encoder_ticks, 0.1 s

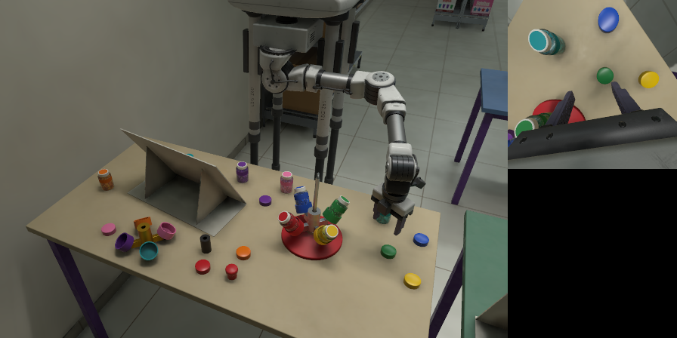R joints -94 94 102 80 86 86 44, 559 486 112, -13 1 -99, 50 87 -5, 68. Torso joints 680. Base. Camera 1469 478 926, -73 -35 -59, -42 91 -2
984,3118,3206,2960,3030,3026,2549,68,680,0,0,2048

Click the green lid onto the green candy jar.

1050,3097,3266,2887,3096,3010,2536,68,680,0,0,2048
